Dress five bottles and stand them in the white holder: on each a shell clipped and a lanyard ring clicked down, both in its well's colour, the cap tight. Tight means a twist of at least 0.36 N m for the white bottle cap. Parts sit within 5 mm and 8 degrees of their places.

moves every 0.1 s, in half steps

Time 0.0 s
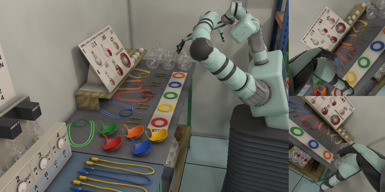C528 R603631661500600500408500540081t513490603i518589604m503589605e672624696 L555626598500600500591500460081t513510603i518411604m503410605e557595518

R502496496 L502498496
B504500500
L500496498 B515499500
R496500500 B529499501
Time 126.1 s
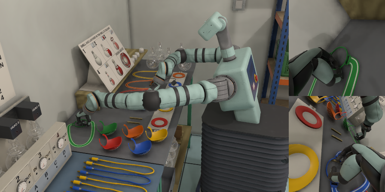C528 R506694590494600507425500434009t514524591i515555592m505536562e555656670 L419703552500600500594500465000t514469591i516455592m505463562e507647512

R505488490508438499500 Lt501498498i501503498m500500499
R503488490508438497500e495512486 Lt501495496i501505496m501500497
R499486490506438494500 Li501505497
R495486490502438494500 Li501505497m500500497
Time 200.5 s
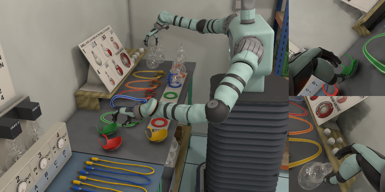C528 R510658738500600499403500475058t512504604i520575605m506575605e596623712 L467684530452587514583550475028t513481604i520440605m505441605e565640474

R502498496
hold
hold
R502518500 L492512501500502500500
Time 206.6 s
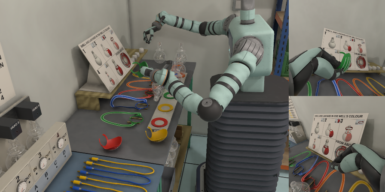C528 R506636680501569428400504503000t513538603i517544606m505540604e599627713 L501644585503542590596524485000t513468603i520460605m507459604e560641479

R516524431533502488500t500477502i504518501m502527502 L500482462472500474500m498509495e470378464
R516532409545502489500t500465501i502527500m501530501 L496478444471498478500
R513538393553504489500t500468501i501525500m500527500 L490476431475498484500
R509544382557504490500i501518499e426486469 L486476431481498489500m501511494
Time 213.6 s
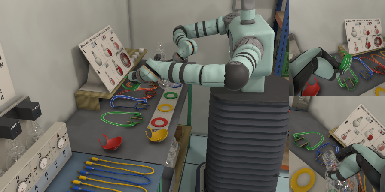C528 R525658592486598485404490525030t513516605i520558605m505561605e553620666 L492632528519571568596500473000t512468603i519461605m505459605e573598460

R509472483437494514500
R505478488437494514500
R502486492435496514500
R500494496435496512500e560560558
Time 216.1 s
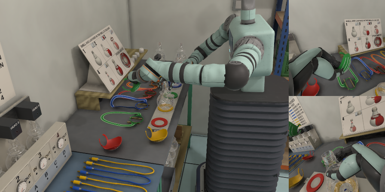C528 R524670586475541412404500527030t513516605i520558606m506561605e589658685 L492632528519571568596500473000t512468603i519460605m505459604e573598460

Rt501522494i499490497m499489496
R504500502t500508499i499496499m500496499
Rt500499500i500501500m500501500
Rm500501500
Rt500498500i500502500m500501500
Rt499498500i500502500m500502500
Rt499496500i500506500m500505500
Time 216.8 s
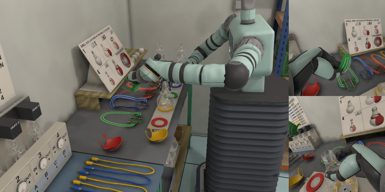C528 R525671586475542413404500527036t514513605i521561606m506563605e589658685 L492632528519571568596500473000t512468604i519460605m505459604e573598460

Rt499491500i499512500m499511500
R502496502t499488500i499515500m499514500
R504494504i499513500
R505492508
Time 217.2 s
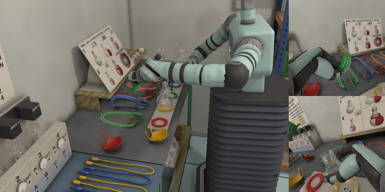C528 R525671587475542412404500527060t513503605i520575606m505576606e589658685 L492632528519571568596500473000t512468604i519460605m505459604e573598460

R507486518
R508480527
R512474537e506472536
R515468547e509464545
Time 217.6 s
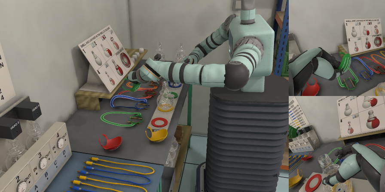C528 R526667592475542413404500527065t513500605i520578606m505578605e591654691 L492632528519571568596500473000t512468604i519460605m505459604e573598460

R515468547e513464541
R514472539500500500500 Li497511495
R509482523
R503492508
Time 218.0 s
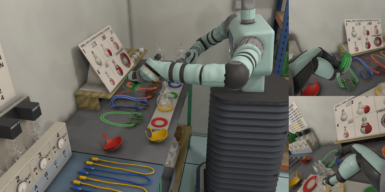C528 R529662600475542413404500528065t513500605i520578606m505578605e594648699 L492632528519571568596500473000t513468604i522461604m506459604e573598460

Lt503478490i495507497
hold
hold
Li496511495
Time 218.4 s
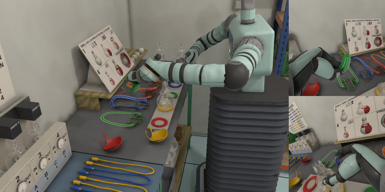C528 R528662600475542413404500528065t513500605i520578606m505578605e594648699 L492632528519571568596500473000t513468604i519459605m506459604e573598460

R504486502502500500500t500504500i500497500m500496500 Li496513494
R502462502506500498500
R500452498516500495500t500503500
R498462494533498492500i500501500e432436494 Li496510495
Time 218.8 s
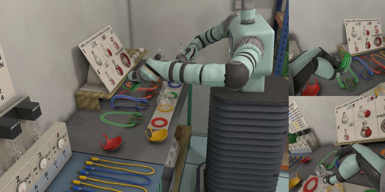C528 R528655600476548416404500528059t513504605i520576606m505575605e589643699 L492632528519571568596500473000t513468604i521460605m506459604e573598460

R499476490547498489500t500509500i500497500m500495499e415426479
R497482484555498487500t500499500i500502500m500499500e406426458
R493484478559498486500t500509500i500496500m500496500e404426438 Li495508496m498512492
R492484471559500484500t500496499i500500499m500503500e407426420
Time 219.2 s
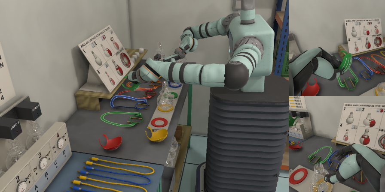C528 R527653597483578440403498526054t513507605i520575606m505572605e569627691 L492632528519571568596500473000t513468604i522461605m506459604e573598460

R492486467555500483500e416424409
R490484465551500485500t500495500m500503500
R490482463547500485500 Lt504478490i496511495
R494480464543502487500
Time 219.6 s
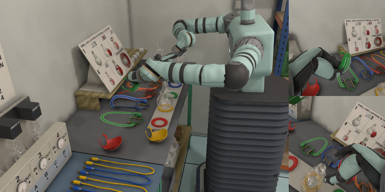C528 R525651590493597476403499525058t513504605i520575605m505575605e553611670 L492632528519571568596500473000t513468604i519459605m505459604e573598460

R496486470537502488500
R499502478531502492500 Li500516492m499509494
R503518486520502495500
R502530496508500499500 Lt501479490m499508495
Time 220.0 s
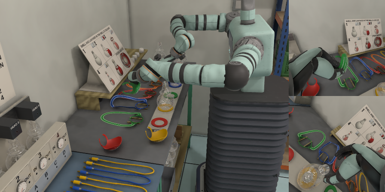C528 R524652585499600499404500527058t513504605i520575605m505575605e549601655 L492632528519571568596500473000t515468604i519459605m505461603e573598460

R502528502 Li497513494
R504512502500500500500 Lt500478490i497511495
hold
hold
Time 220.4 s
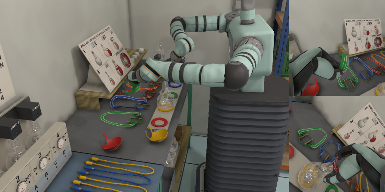C528 R524656586500600500404500527058t513504605i520575605m505575605e549604654 L492632528519571568596500473000t514468604i517459605m505461604e573598460

Li500517492
hold
R502508502 Lt499479490
R502528504 Li498513494
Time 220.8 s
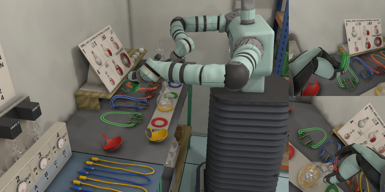C528 R524656585499600500404499527058t513504605i520575605m505575605e549605654 L492632528519571568596500473000t514468604i519460605m505461604e573598460

R504540504 Li497510496
R504540502e504540500
R502536502 Li498512495
R502530502 Lt499478490i500516492
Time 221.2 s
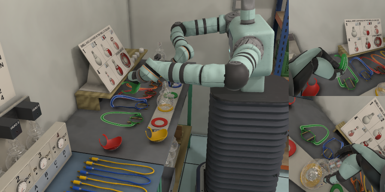C528 R524666586500600500404500527058t513504605i520575605m505575605e550612654 L492632528519571568596500473000t513468604i515459605m505461603e573598460

R504524502
R504518500 Li498509496
R502510500
R502502502
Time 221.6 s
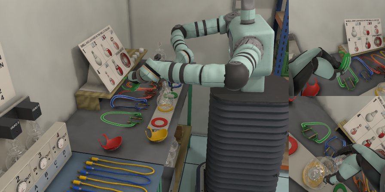C528 R524671585500600500404500527058t513504605i520575605m505575605e550615653 L492632528519571568596500473000t513469604i520460605m505460604e573598460

hold
Li497508497
hold
Rt500503500i500494501m500495500
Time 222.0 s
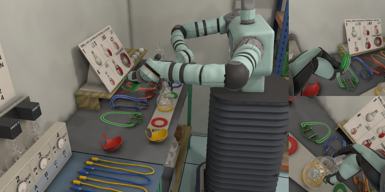C528 R524671586500600500404500527058t513504605i520575605m505575605e550615653 L492632528519571568596500473000t513468604i519460605m505460604e573598460

Li498509496
Rt500503500i500494500m500495500
Rt500503500i500496500m500495500
Rt500503500i500496500m500495500 Li498505498
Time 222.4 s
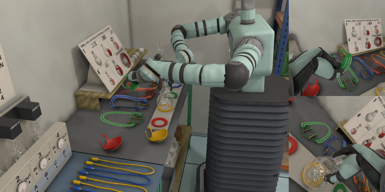C528 R524671586500600500404500527049t513507605i520568605m505569605e550615653 L492632528519571568596500473000t512469604i521462604m506460604e573598460

Rt500503500i500495500m500495500 Lt500477489i498503499
Rt500503500i500495500m500495500
Rt500504500i500494500m500495500 Li498505498
Rt500504500i500494500m500495500 Lt500478490i497507497
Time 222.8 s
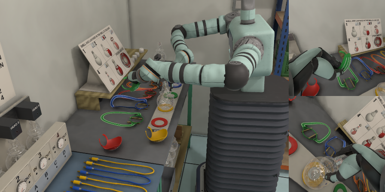C528 R524671586499600500404500527039t513511605i520562606m505563605e550615653 L492632528519571568596500473000t512468604i521460605m506459604e573598460

Rt500504500i500494500m500495500
Rt500500499i500499500m500495500
Rm500495500 Li497509496
Rt500504499i500496499m500499499
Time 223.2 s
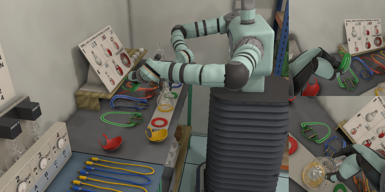C528 R524671586499600500404499527036t513511604i520560606m505558606e550615653 L492632528519571568596500473000t512468604i520459605m506459604e573598460

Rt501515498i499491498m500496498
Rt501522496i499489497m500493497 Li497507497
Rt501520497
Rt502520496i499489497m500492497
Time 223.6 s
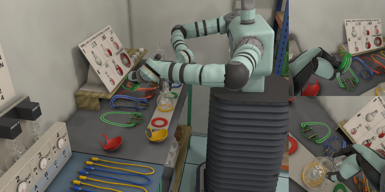C528 R524671586499600500404499527032t512513604i520558605m505558605e550615653 L492632528519571568596500473000t512468604i521460605m506459604e573598460

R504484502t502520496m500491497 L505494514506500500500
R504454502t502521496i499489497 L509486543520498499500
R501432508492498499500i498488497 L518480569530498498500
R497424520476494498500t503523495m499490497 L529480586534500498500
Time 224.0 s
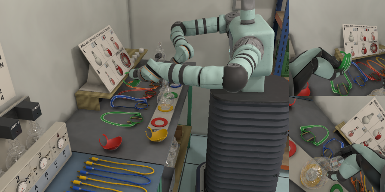C528 R524663586499600498404500526022t512520604i520556605m505553603e550610656 L494630537519561577597503474000t512468604i521460605m506459604e572601460

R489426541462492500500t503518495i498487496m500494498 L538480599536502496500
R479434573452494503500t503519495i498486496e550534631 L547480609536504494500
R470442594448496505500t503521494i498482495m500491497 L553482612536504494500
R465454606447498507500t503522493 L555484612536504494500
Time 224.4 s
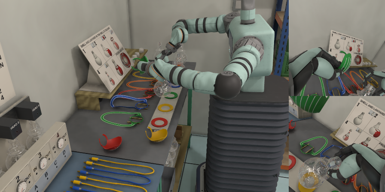C528 R519648599499593464402507520021t513520604i521556605m505551603e560614683 L504625560522537590596507473000t512468604i521460605m506459604e568608462

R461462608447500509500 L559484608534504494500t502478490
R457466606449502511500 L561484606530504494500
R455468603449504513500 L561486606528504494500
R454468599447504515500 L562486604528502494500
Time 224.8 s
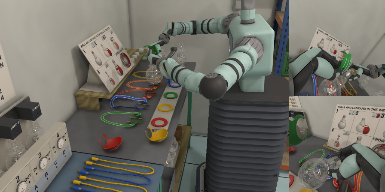C528 R510639621493572432402507518019t513520604i522555606m505549603e581622704 L517622585526513596596509472000t511468604i521460605m506459605e557612470

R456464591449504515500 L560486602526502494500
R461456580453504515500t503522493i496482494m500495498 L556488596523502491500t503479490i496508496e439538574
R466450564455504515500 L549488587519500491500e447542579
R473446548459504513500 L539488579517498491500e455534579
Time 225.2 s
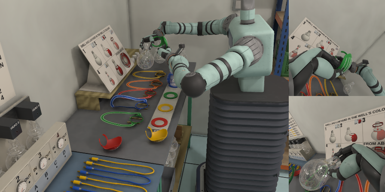C528 R501631636486546413402504518019t513521604i522555606m505548603e592626710 L527619604528496596596508473000t511467603i521460605m506458605e543618486

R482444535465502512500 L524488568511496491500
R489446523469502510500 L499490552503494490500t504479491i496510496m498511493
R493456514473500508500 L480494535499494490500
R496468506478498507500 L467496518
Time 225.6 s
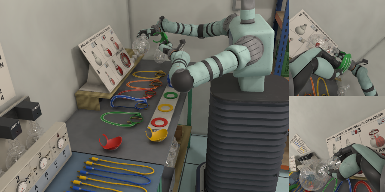C528 R497617644482519404402500518018t512521604i522555606m505548603e593631708 L529617619524488596597502476000t511467603i519459605m506458605e536619500

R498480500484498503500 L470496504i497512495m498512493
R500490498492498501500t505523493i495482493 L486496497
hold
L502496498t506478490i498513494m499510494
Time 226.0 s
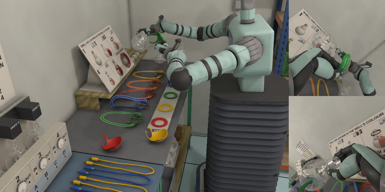C528 R496615644483512402401500517019t514520604i520555606m505548603e593634707 L524617620523488597597501477000t511468604i517459605m505459604e536619501

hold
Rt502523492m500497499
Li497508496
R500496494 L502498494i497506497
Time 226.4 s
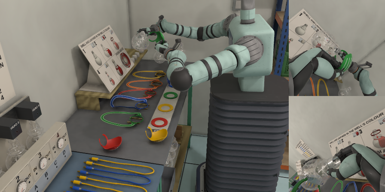C528 R496615644483512402401500517019t515520604i520555606m505548603e593634707 L524617620523488597597501477000t511468604i521461605m505459605e536619501

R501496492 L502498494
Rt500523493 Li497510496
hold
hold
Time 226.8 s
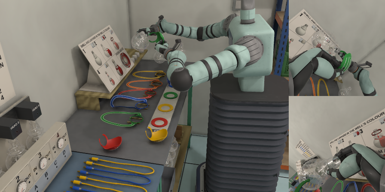C528 R496615644483512402401500517019t514520604i520555606m505548603e592633707 L524617620523488597597501477000t512468604i522460605m505458605e536619500

R480500505514496503500 Li495507497
R462504506530494508500t500519494i498483493m500498499
R487514491542490509500t500516495i498484494m501500500
R526524474552488509500t500519494i498483494m500498499 L504498494500502500500i496510496
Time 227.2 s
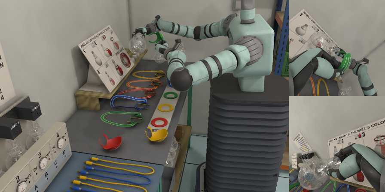C528 R492618644487530405401493511019t513520604i520555606m505549603e587631705 L524617620523488597597501477000t512467604i520459605m505459605e536619500

R550526465550490509500t501522493i497482493 L531498480502508502500i496511495
R558526464544490505500m500496498 L551500459504512504500
R561526462540490503500t503523493m500495498 L526504430500514506500
R559528462538490502500 L490508405496512506500t506477489i496506497
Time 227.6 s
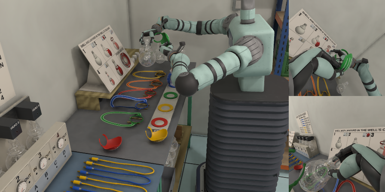C528 R504626637491560420401486500017t510522604i518554605m505549603e591623709 L530618611530489595595504470000t511468604i521462604m505459605e541621490

R557530461538490502500t505524492i499480493m500492498 L466508396492506503500
R557530461538490502500 L454504397490502503500
R556532465538488500500e492488499 L452500399488498505500t506479490i496511495
R558534468538488500500t507523492i494479492m499497499e486492495 L454498399486496505500
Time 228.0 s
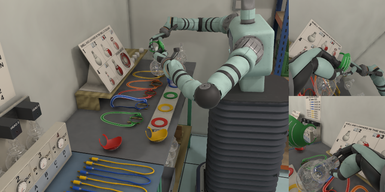C528 R516634629495581441402486488012t509523604i524552606m505544603e591619711 L521620588532497595595504468000t513467603i520458605m505459605e558624472

R558538470540490503500 L456496399488494503500i496513494
R556542473542490503500t509523492i490476490m500498500 L460494397488494501500t504480491i496515493e560516466
R552544475544488501500t511520493m500495497 L466494402488494501500e550498469
R548548477546486501500t513520493i488475488 L474494410488496501500
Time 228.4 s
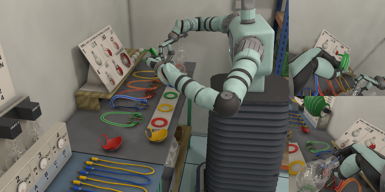C528 R527643625496594465403488478008t507527603i525552606m505542602e586618708 L513620568529507596596502471000t514467603i519458605m505460604e572627464

R535552484544488503500t513521492i492475488 L481494421490496501500t502479490i496513494e535504482
R523554489540490503500t502515494i499494498m499495499 L486494431492496501500e531508488
R512550495524494502500m499496499 L492494443492500501500e520506493
R498482504490502499500t499498503i501503503m501503505 L507496518502500500500e490500505
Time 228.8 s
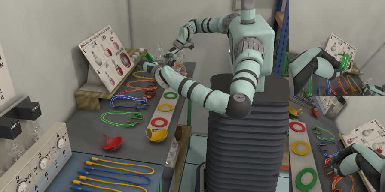C528 R533657622496600496406495467000t513536601i520540603m504539601e579621703 L508620550526516595596501473000t514467604i519458605m505460604e579628460

Rt500497503i500501502m501503504 Li497514493e484502507
Rt500498503 L505496518502500500500
Rt500502501
Rt500504500
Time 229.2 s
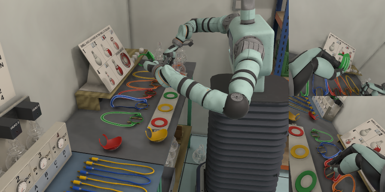C528 R532652623497599489405493469000t513533604i520542606m505542605e581619705 L509620555526513596596501474000t514467604i519459605m505460604e577628461

Rt501509497i499495498m500495498
Rt502518492i497490496m499491495
Rt503524488i496487494m499488493
Ri496488494
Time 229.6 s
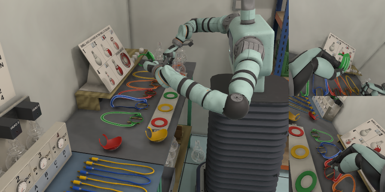C528 R532652622497599489405493469000t513539603i520541605m503538603e581619705 L509620555526513596596501474000t514467604i519459605m505460604e577628461

hold
Rt503518490m500493495 Lt501479490i496513494m499509495
hold
hold
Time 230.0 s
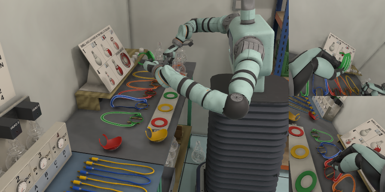C528 R532652622497599489405493469000t513540602i519542605m505538603e581619705 L509620555526513596596501474000t514468604i521460605m507459605e577628461

R524502496501494484500 Li496509496m497511493
R549510491500490468500
R565514488501486458500 Li495507497
R573514487501484450500
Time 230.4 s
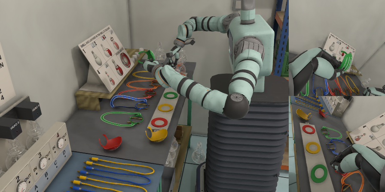C528 R542655621517598490408512463000t513540602i519542605m505538603e580615705 L509620555526513596596501474000t513468604i522460605m505459605e577628461

R577514489501482448500
R573514491501482448500 Li496512494m499510494
R566512494503484452500
R558512498503486458500 Li496514494m499509495
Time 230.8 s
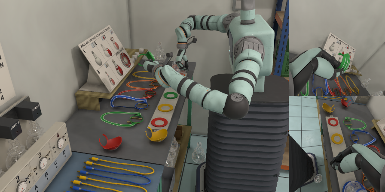C528 R559658619553585496425545452000t513540602i519542605m505538603e577613703 L509620555526513596596501474000t513467603i519459605m505459604e577628461

R548510499500486462500
R540508501500488468500
R528506502500490474500 Li496510495m498510493
R516504501499492480500e493514490 Li496508497m498511493
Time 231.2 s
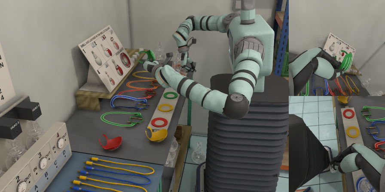C528 R568660619572569502443562446000t513540602i519542605m505538603e575614701 L509620555526513596596501474000t513468604i522461605m506459605e577628461

R508500501501496490500e494510494
hold
Li495510496m500509495
hold
